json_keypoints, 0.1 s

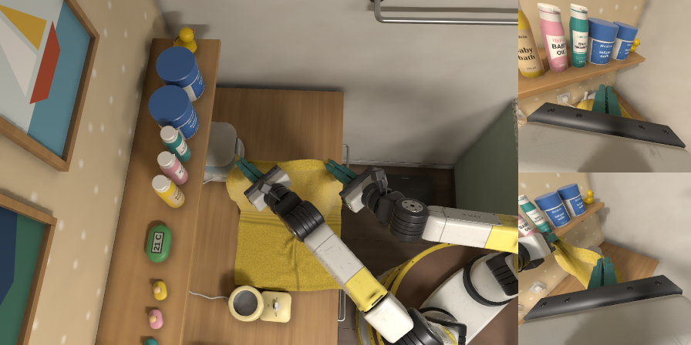R 623 120 1413, 87 0 -49, 1 -100 0, 3. L 788 292 1409, 92 1 -40, 1 -100 1, 2. Camera 387 450 2526, 30 -15 -94, -64 -76 -8
{"right": {"points": [518.0, 119.4, 1471.5, 622.6, 131.0, 1412.8, 622.8, 108.5, 1412.9]}, "left": {"points": [678.2, 290.3, 1456.2, 788.6, 280.3, 1408.8, 788.3, 302.7, 1408.7]}}

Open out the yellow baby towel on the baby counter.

{"right": {"points": [518.2, 119.3, 1471.7, 622.8, 129.5, 1413.1, 622.9, 109.5, 1413.2]}, "left": {"points": [678.3, 290.4, 1456.1, 788.6, 281.5, 1408.8, 788.4, 301.5, 1408.7]}}
